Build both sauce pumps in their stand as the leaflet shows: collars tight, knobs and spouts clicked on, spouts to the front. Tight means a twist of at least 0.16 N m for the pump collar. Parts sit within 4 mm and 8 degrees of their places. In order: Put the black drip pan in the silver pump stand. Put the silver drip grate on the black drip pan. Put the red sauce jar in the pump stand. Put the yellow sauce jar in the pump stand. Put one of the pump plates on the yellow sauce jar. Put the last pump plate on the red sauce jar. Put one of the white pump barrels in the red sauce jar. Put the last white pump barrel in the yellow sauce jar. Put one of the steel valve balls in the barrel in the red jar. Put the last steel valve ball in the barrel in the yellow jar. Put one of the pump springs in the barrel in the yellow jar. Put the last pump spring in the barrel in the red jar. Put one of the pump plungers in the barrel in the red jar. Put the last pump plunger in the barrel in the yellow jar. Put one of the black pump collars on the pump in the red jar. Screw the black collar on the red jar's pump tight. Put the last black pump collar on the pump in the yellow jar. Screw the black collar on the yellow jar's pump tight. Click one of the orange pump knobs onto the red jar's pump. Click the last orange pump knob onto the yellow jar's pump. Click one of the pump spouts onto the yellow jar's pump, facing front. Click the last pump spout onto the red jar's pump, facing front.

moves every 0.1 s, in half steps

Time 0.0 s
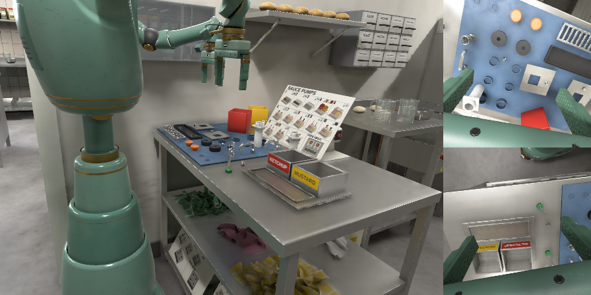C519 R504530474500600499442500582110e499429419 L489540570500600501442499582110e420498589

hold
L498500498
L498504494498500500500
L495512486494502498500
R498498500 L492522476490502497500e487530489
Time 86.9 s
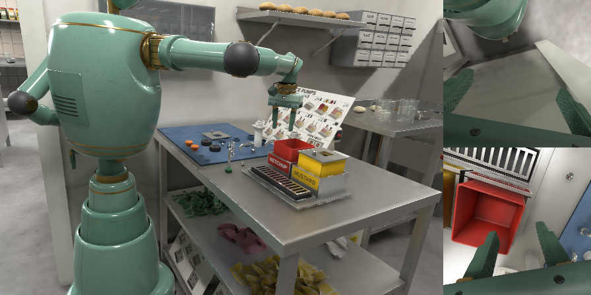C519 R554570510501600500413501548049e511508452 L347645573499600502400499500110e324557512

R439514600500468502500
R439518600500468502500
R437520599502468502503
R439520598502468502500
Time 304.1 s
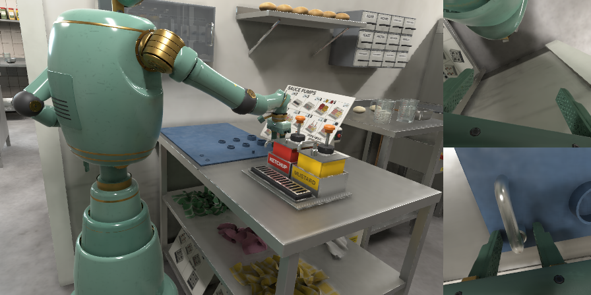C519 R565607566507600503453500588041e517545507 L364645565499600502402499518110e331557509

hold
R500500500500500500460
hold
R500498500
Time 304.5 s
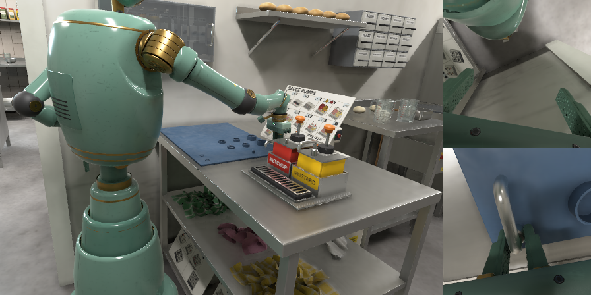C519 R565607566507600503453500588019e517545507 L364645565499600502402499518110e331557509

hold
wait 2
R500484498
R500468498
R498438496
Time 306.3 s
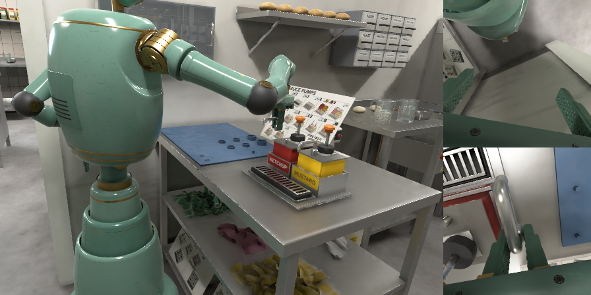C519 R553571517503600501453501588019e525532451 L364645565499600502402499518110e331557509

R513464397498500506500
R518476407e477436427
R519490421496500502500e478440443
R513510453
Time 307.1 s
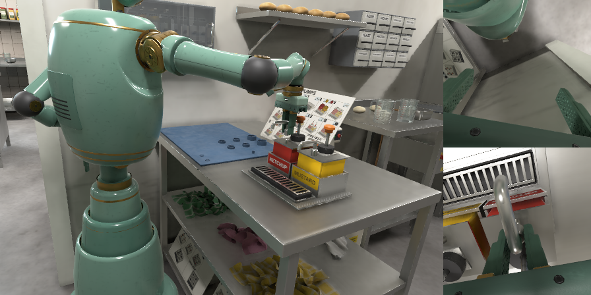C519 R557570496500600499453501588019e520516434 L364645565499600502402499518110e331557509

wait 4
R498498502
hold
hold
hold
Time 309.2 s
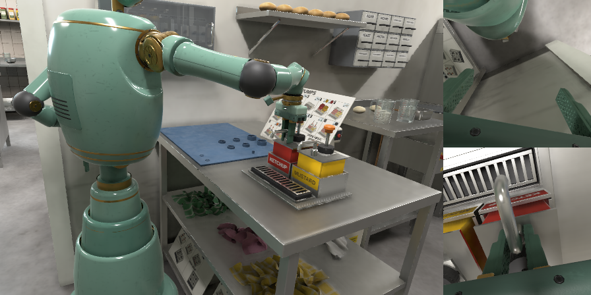C519 R557577496500600500454501589019e519519434 L364645565499600502402499518110e331557509

R498500498
hold
hold
R498500498500500500515
R498500498500500500511
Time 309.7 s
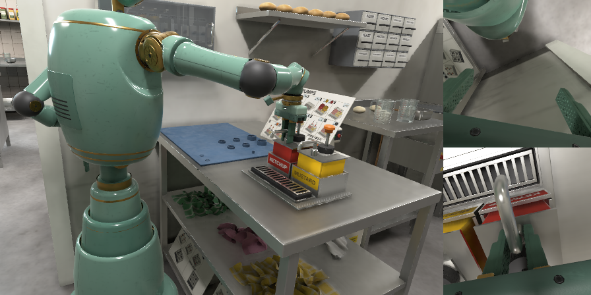C519 R557577495500600499454501589027e519518434 L364645565499600502402499518110e331557509

hold
hold
R500498502
hold
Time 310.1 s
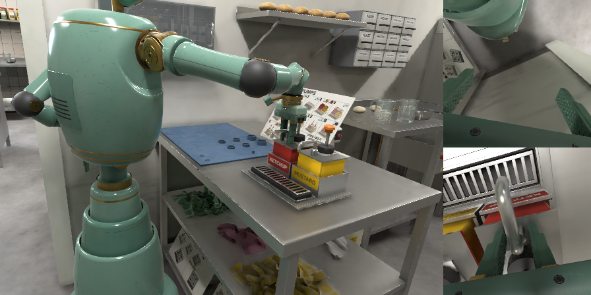C519 R557577495500600499454501589030e519518434 L364645565499600502402499518110e331557509

hold
hold
R500486500
R500468500
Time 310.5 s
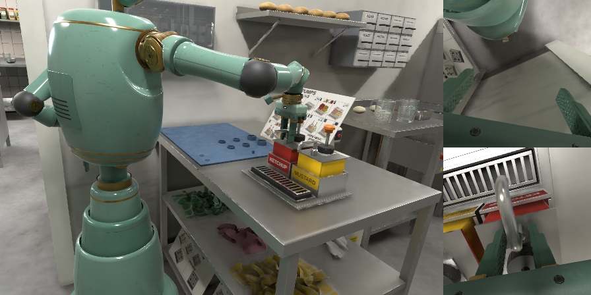C519 R557575496500600499454501589030e519518434 L364645565499600502402499518110e331557509

R496440502
R486418507500500500520
R467412516
R446416526500500502534
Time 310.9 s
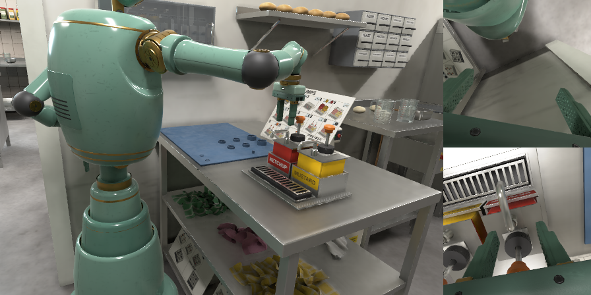C519 R553559498501600500454501589064e520513434 L364645565499600502402499518110e331557509

R432420531
R428420531498500502516
R430424531
R436432530500500502505
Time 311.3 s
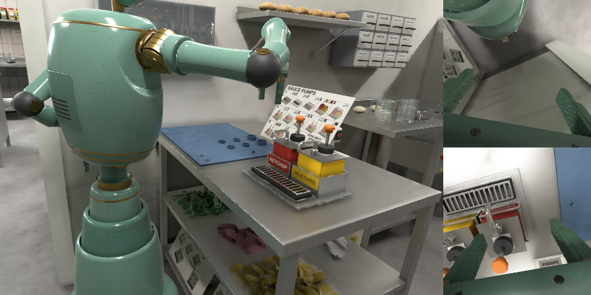C519 R538543504500600499454501589090e523513438 L364645565499600502402499518110e331557509

R451452523e513484521
R467470514e509482515
R482486507
hold
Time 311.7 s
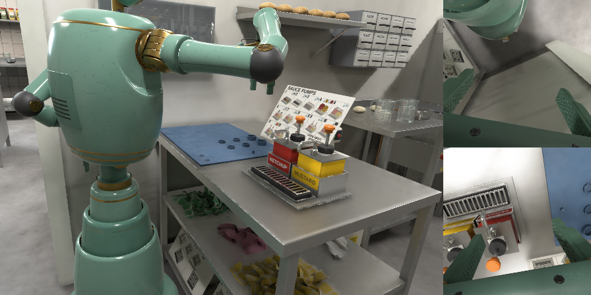C519 R532537507500600499454500589089e525510441 L364645565499600502402499518110e331557509

hold
hold
R498498500
hold
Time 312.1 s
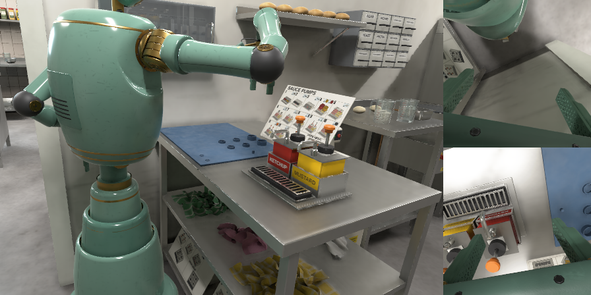C519 R532537507499600499454500589089e525510441 L364645565499600502402499518110e331557509

hold
hold
hold
hold
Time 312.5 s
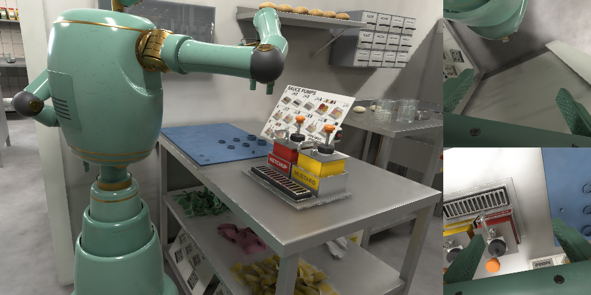C519 R532537507499600499454500589089e525510441 L364645565499600502402499518110e331557509

done
